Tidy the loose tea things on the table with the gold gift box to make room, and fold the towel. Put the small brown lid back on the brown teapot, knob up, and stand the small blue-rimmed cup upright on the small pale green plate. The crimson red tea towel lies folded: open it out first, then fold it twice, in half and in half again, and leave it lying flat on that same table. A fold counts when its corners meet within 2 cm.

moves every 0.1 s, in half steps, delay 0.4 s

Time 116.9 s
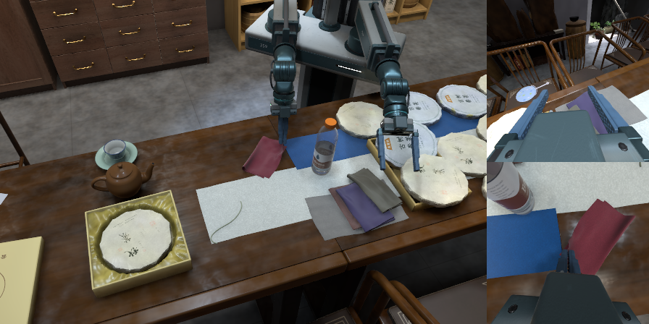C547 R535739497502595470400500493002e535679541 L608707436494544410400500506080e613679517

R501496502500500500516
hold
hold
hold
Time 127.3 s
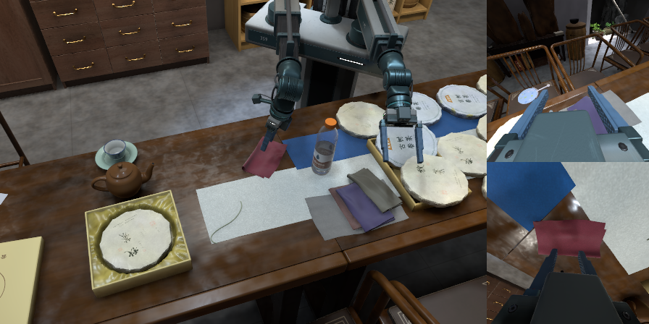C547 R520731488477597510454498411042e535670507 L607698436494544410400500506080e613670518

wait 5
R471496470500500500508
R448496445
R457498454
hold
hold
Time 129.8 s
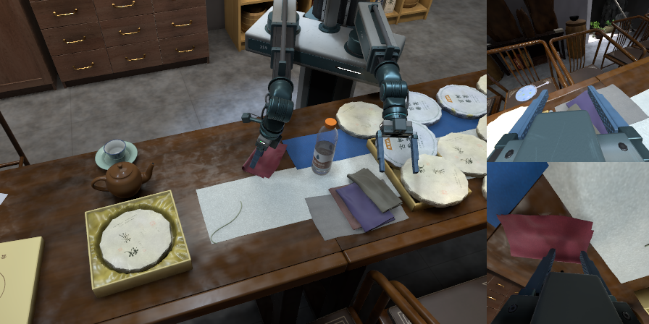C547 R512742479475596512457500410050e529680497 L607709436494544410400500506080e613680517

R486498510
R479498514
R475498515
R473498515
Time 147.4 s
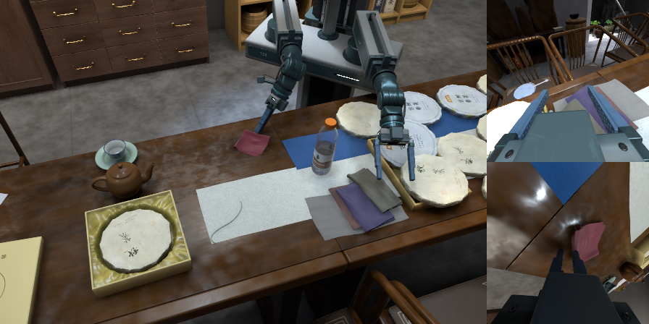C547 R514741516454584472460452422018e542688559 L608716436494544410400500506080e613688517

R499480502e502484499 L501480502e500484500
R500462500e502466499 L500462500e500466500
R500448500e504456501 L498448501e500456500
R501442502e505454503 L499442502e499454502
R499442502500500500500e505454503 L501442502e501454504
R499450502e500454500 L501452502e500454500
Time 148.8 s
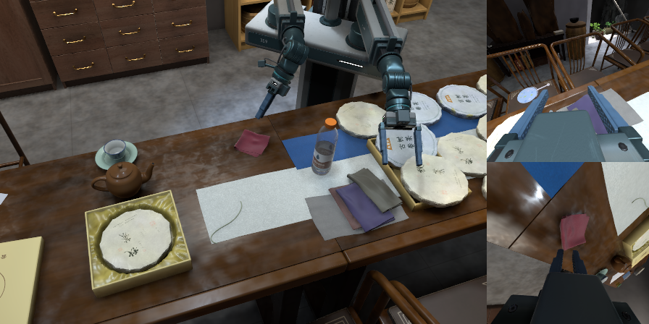C547 R514726516454584472460452422018e542673559 L608701436494544410400500506080e613673517

R497514495499526482500
R497514495499528480500
R497514495499528480500
R497512495501530481500
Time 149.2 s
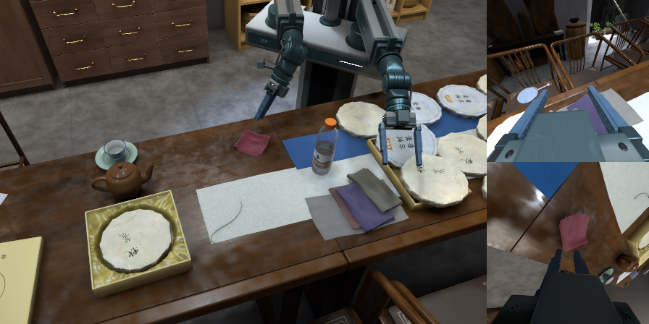C547 R514727516456586475452454425031e541673557 L608701436494544410400500506080e613673517

R498512492502530483500
R498510492502530483500
R497510495502530483500
R495508495504530482500
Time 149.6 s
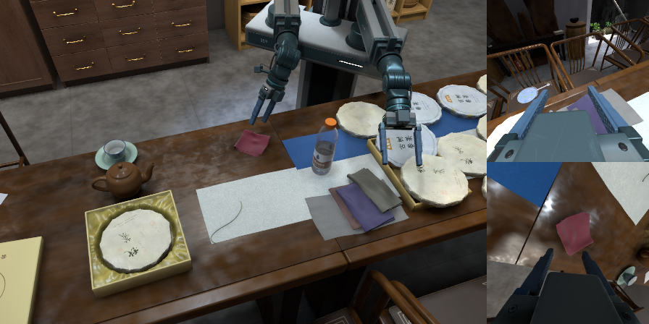C547 R513730514465592482432462438058e537673551 L608701436494544410400500506080e613673517

R497508495504530484500
R498506494505530486500
R497504495505532486500
R496504493505532486500
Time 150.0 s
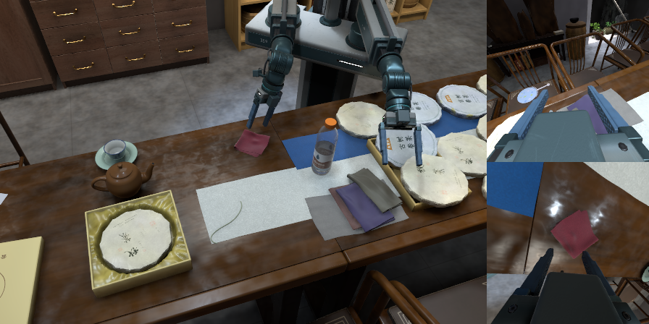C547 R513733513473596490416472454058e532673544 L608701436494544410400500506080e613673517

R496502493507530486500
R497500495507530488500
R497500495508532490500
R497498495510532489500
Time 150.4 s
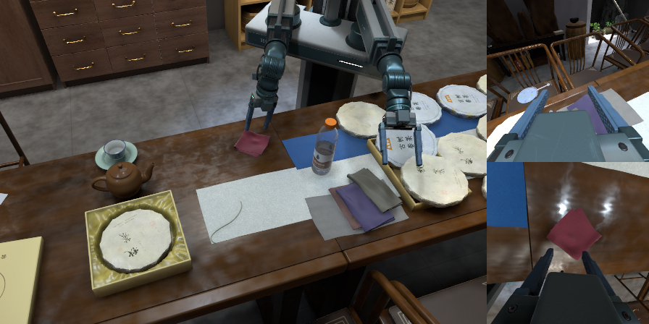C547 R512735511482598499405483474058e527673538 L608701436494544410400500506080e613673517

R497498495510532489500
R498496494510530489500
R498494494510530491500
R496494493513532493500
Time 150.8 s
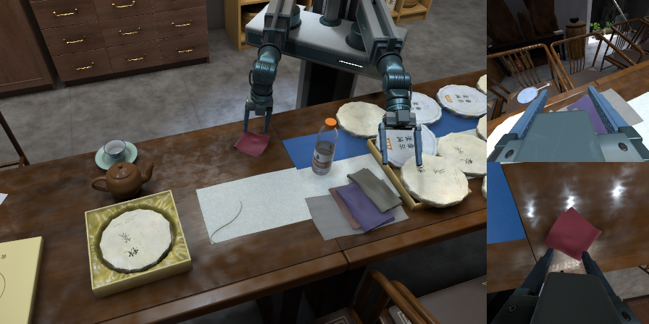C547 R511735509491599507400492496058e521673531 L608701436494544410400500506080e613673517

R497492495513532493500
R497492495513532493500
R497490495513530493500
R497490495513526494500
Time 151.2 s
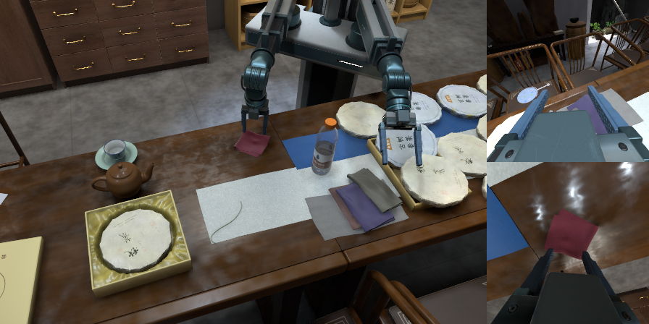C547 R511735508501599515402498518058e516673524 L608701436494544410400500506080e613673517

R499490496511520495500
R500494500506512498500
hold
hold
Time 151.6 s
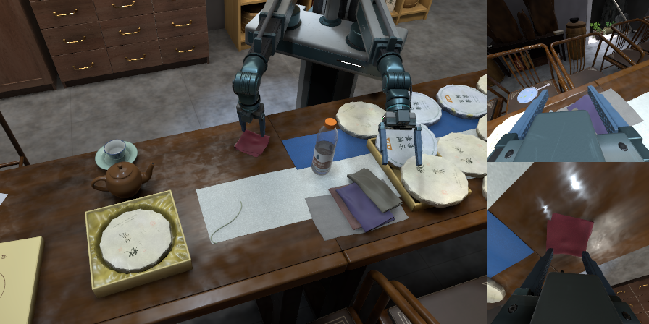C547 R510734506511597523408500540058e510673517 L608701436494544410400500506080e613673517

hold
R494498502500500500484
R490498503
R493498504
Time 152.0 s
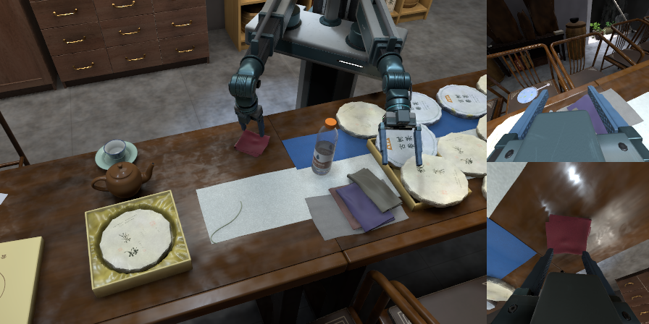C547 R510733506513596526412500547058e507673514 L608701436494544410400500506080e613673517

hold
hold
hold
hold
hold
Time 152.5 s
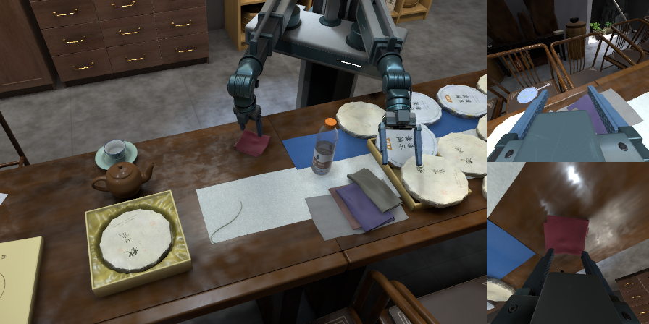C547 R509733506514596526412500547048e506673514 L608701436494544410400500506080e613673517

R501502502 L501502502
R501516502e500518500 L501514502e500518500
R501532502e500534500 L501530502e500534500
R501542502e500542500 L499540502e500542500
R501538502e500542500 L499538502e500542500
R500526500e500530500 L501526502e500530500
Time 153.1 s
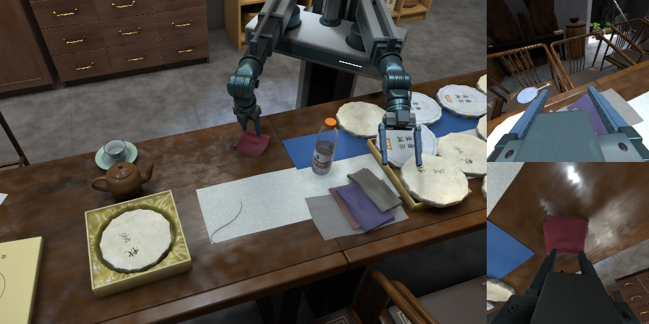C547 R509734506513596526412500547042e506673514 L608701436494544410400500506080e613673517

hold
L501498502
hold
hold
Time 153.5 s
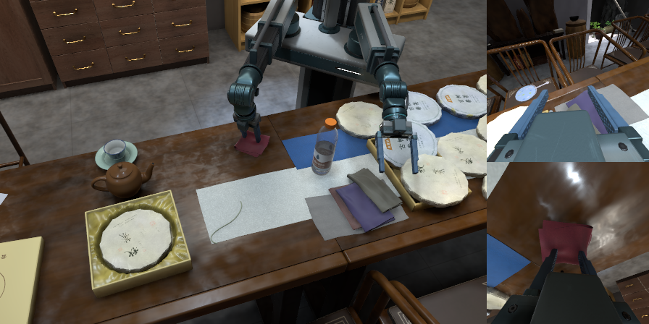C547 R509742506514596526412500547042e506681514 L607709436494544410400500506080e613681517

R503498510
R507498517
R510498522
R512498524
R513498526
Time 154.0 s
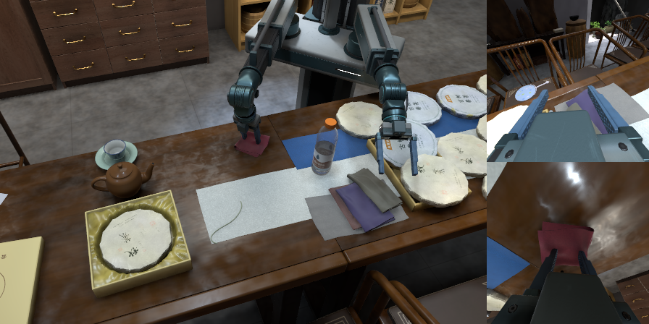C547 R509742506514596526412500547042e506682514 L608710436494544410400500506080e613682517

R511498526
R511498524
R509498518
R505498511
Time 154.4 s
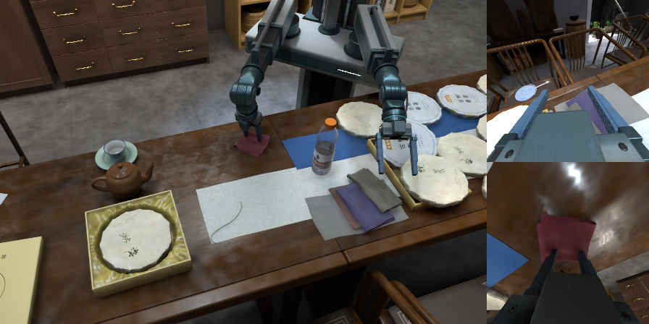C547 R510742510513596526412500547042e508682518 L608710436494544410400500506080e613682517

hold
R501498502
hold
hold
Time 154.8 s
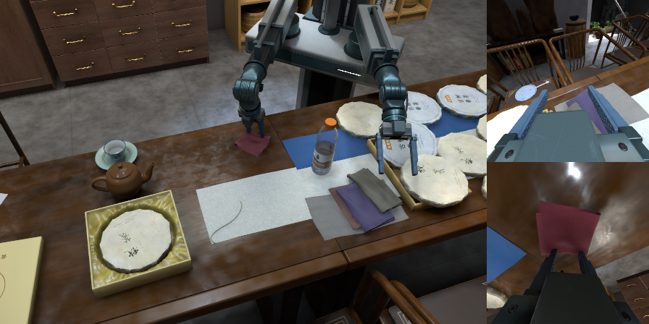C547 R513742514513596526412500547042e510682522 L608710436494544410400500506080e613682517

L501498502
R501502502 L501500502
R501504502 L501504502
R501506502 L501504502
R501506502 L501504502
R500506500 L499504502
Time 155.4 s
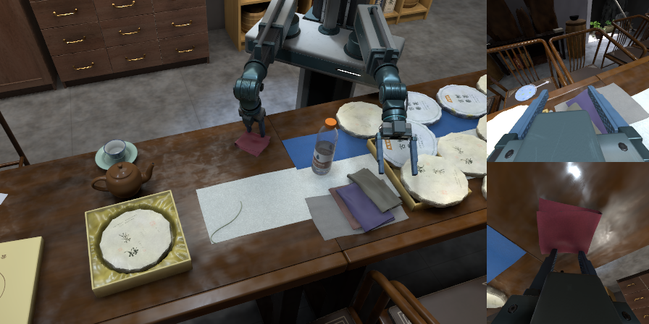C547 R513742515513596526412500547042e510682523 L608710436494544410400500506080e613682517

R501498502 L501496502
hold
hold
hold
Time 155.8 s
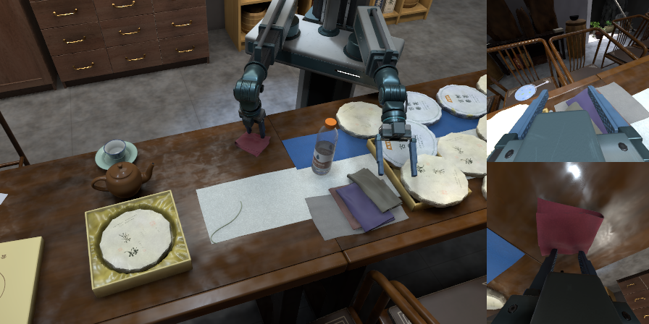C547 R513744515513596526412499547042e510684523 L608712437494544410400500506080e613684517

hold
R500496500
R500490500e498492501 L499490502e500492500
R501474502e498478501 L499474502e500478500
R501458502e498462501 L501456502e500462500
R501446502e498454499 L501444502e500454500
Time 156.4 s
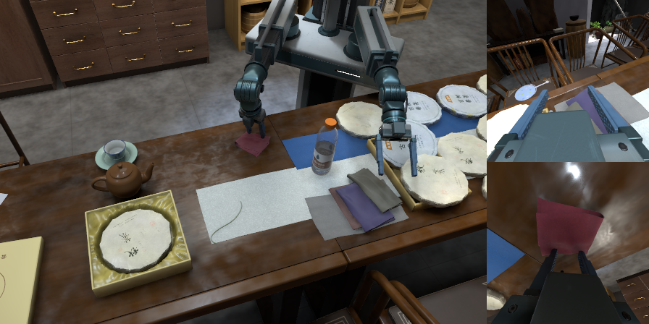C547 R513744515513596526412499547042e511684523 L608711436494544410400500506080e613684517

R501444502e497454497 L501444502e501454502
R499452502e500454500 L501452502e500454500
R499464502e501466502 L501466502e499466498
hold
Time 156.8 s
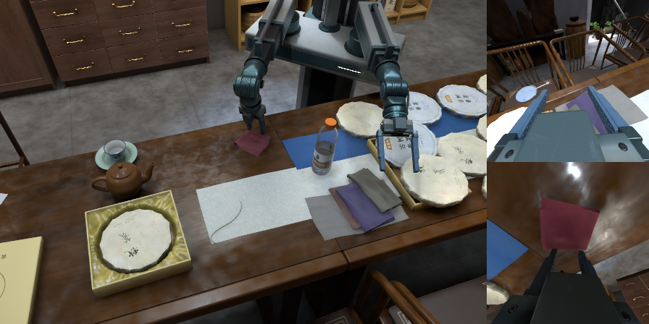C547 R513738515513596526412500547042e511679523 L608706436494544410400500506080e613679518

hold
hold
hold
R496498478500500500528
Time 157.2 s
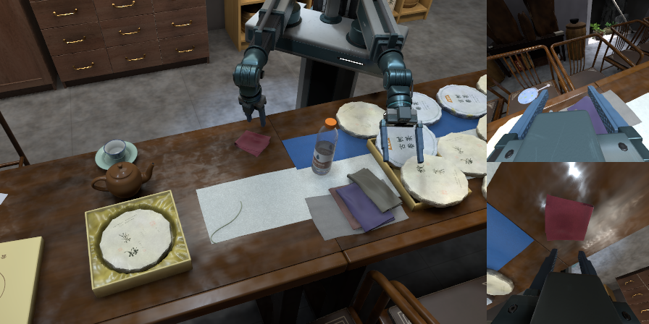C547 R513730515513596526412500547042e510670523 L608697437494544410400500506080e613670517

R489498451
R483498428
R481498420
R481498414
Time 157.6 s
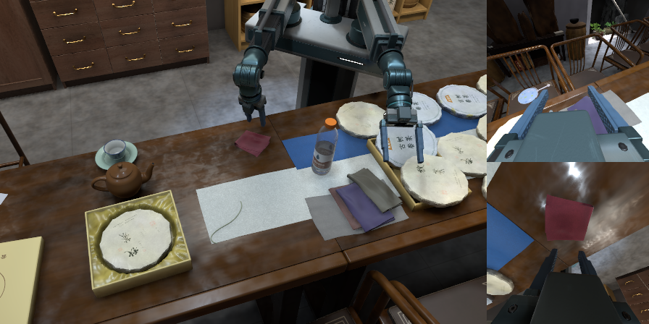C547 R513730515513596526412500547042e510670523 L608698436494544410400500506080e613670517

R481498414
R483498426
R487498441
R492498469
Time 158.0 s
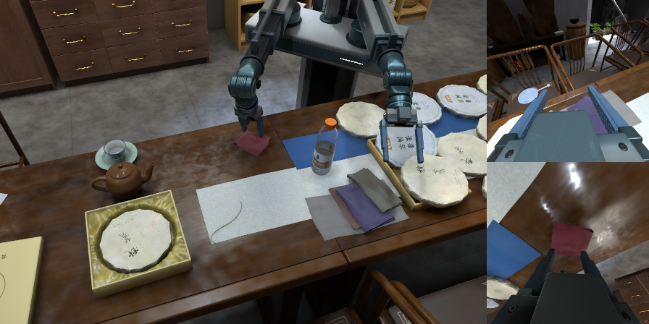C547 R509730499513595527412500547059e507670509 L608698436494544410400500506080e613670517

R497498490 L501496502
hold
hold
R502498506498490501510
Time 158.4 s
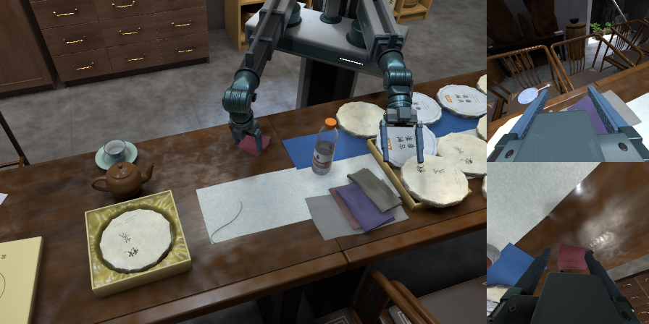C547 R506730484513595527412500547070e503670493 L608698436494544410400500506080e613670517

R504500509496482499500
R507500513494472500500
R506500515494468500500
R507500517494466500500
R508500516494466500500
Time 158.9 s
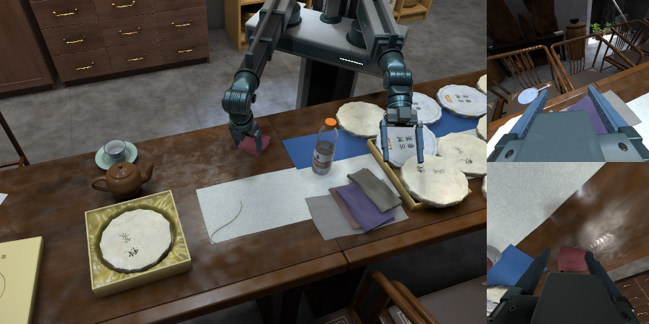C547 R506730484513596526410500545070e503670492 L608698436494544410400500506080e613670517

R508500514494464502500
R508500514496464501500
R508498514496466501500
R508498514496466501500
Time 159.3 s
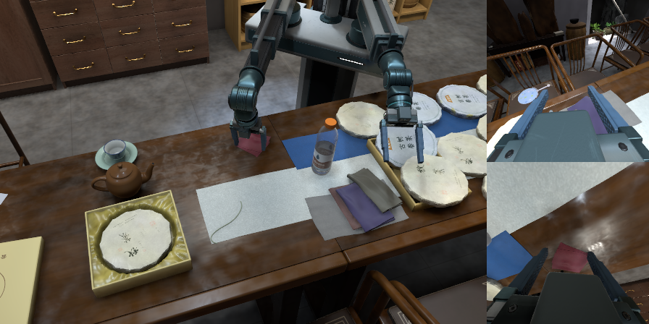C547 R507731487508597524403502524080e507670496 L608698436494544410400500506080e613670517

R508498516496464501500
R508498516498464501500
R508498516499466502500
R508498514499466502500
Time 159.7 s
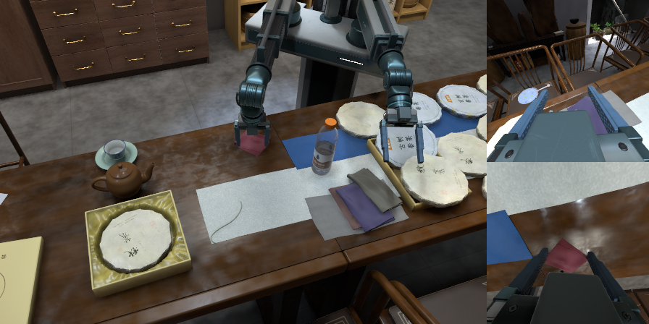C547 R509731489501597522400502498080e513670500 L608698436494544410400500506080e613670517

R508498514499466502500
R508498514499466502500
R508496516501464502500
R508496516501464502500
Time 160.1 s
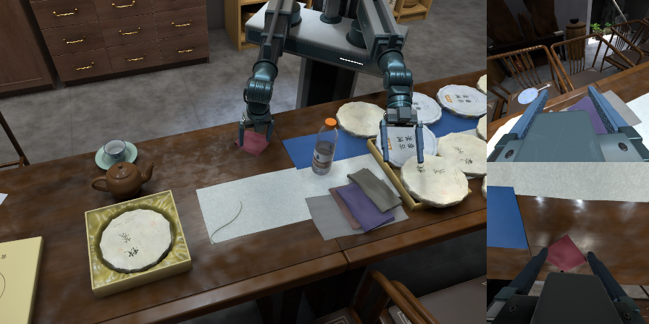C547 R511732492495598520404501473080e518670504 L608698436494544410400500506080e613670517

R506496515501466502500
R507496517503466503500
R508496516503466503500
R508496514503464503500
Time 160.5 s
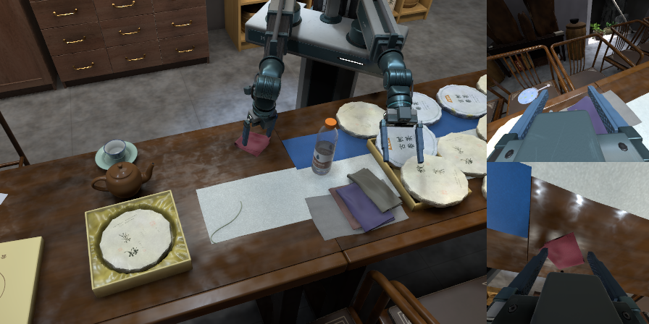C547 R513731495489598518414499449080e522670509 L608698436494544410400500506080e613670517

R508494514503466503500
R508494514503466503500
R508494514503470503500
R505494511503476503500
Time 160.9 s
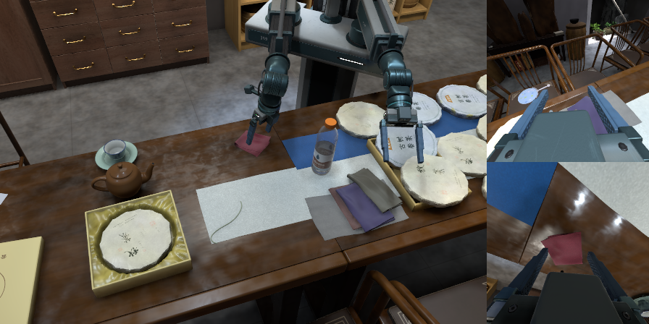C547 R514731498483597516430499429080e527670513 L608698436494544410400500506080e613670517

hold
R501498504500496500500
hold
hold
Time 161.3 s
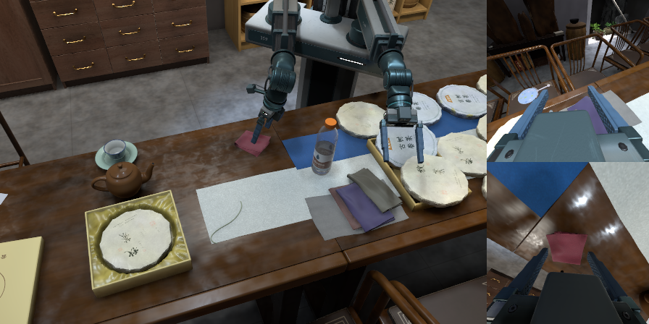C547 R516731501477596513449499414080e532670518 L608698436494544410400500506080e613670517

hold
R500508500e499510498 L499506502e500510500
R501524502e501528498 L499524502e500528500
R501540502e500540500 L501540502e500540500
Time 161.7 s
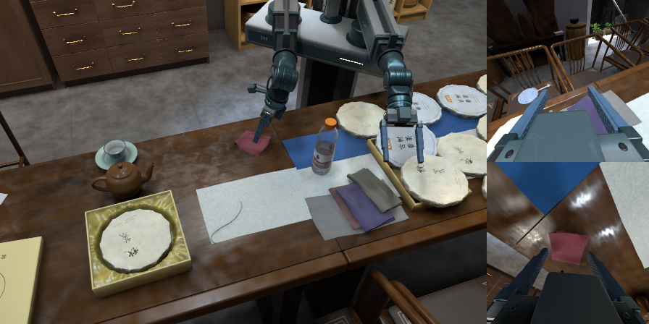C547 R516730501475596512454500411080e533670519 L608698436494544410400500506080e613670517

R501546502e500546500 L501544502e500546500
R501540502e499544498 L501540502e500544500
R499526502e499530498 L499526502e500530500
hold
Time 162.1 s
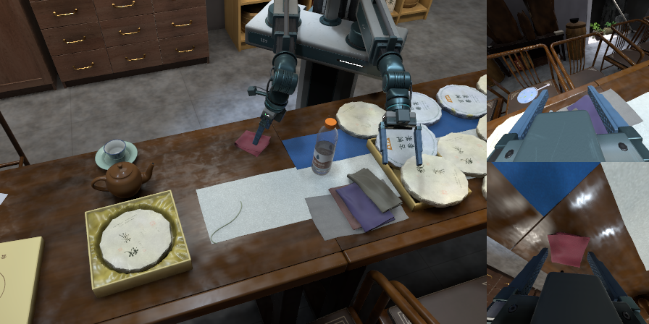C547 R516734501475596512454500411080e533672519 L608701436494544410400500506080e613672517

hold
R501496502 L501496502
hold
hold
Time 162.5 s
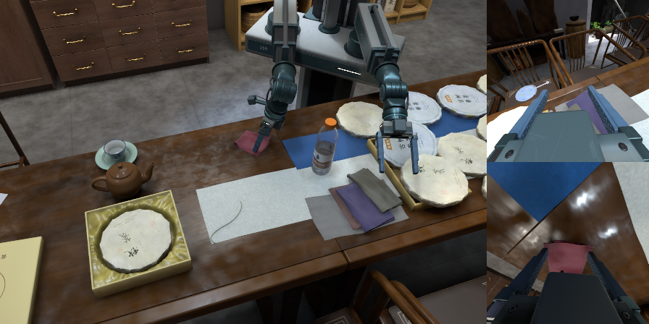C547 R516742501475596512454500411080e533681519 L608709436494544410400500506080e613681517

R498498499
R497498495
hold
hold
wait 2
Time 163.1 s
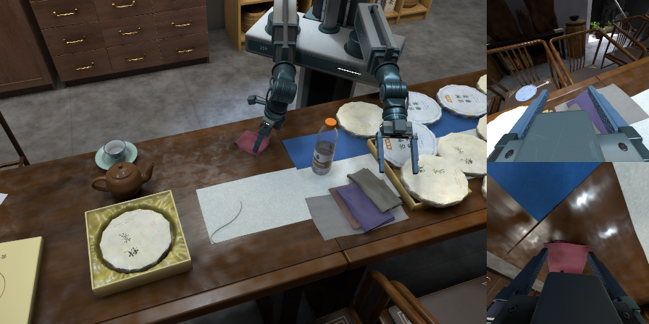C547 R516741501476596512454500411080e532681519 L608709436494544410400500506080e613681517

R501500502 L501498502
R501502502 L501500502
R501504502502500499500 L501502502
R501504502 L499504502
R499506502 L499506502
R499506502 L501506502
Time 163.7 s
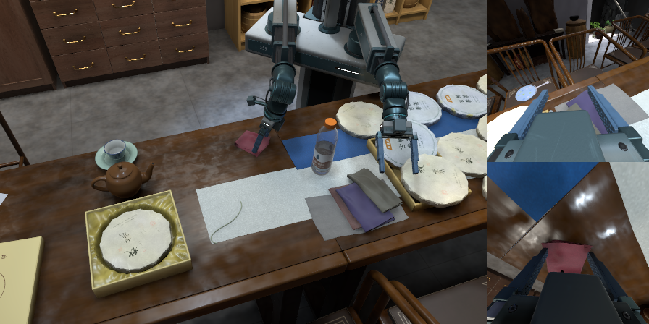C547 R516742500476596512454500411080e532681518 L608709436494544410400500506080e613681517

R501506502 L501506502
R501506502 L501506502
R501506502 L499506502
R501498502e500498500 L501496502e500498500
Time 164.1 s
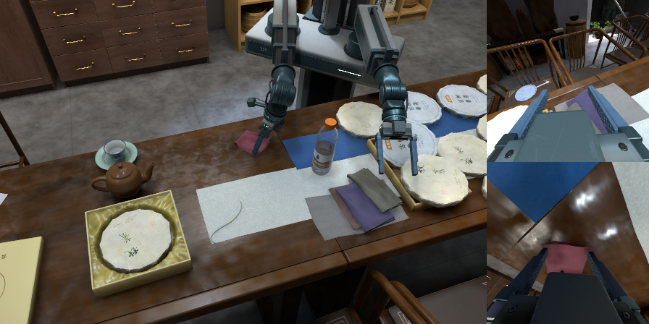C547 R516743501476596513454501411080e532683517 L608710436494544410400500506080e613683517

hold
R498496499500500500500
hold
L498498501
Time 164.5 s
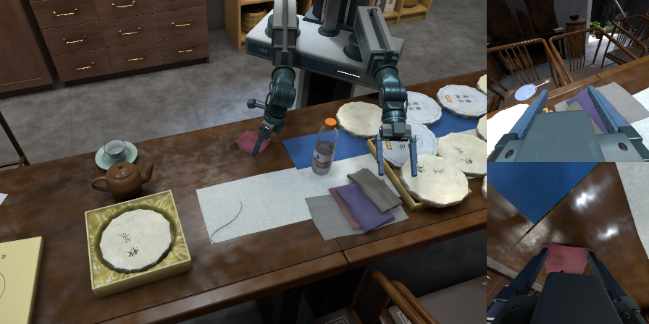C547 R516744501475596513454501411080e532684517 L608712437494544410400500506080e613684517

hold
R498498501500500500492
hold
hold
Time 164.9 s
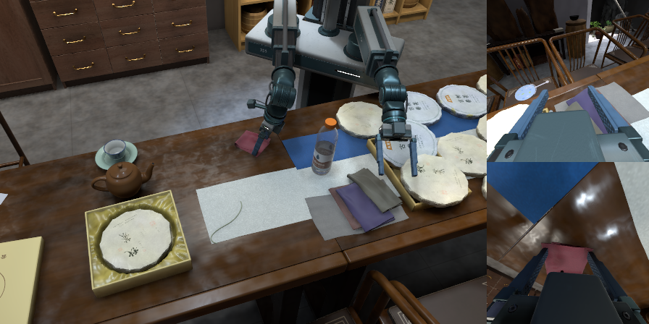C547 R516744500475596514454501411080e532684516 L608712437494544410400500506080e613684517

R501498502
hold
R501498502500500500503
R499498502500500500496
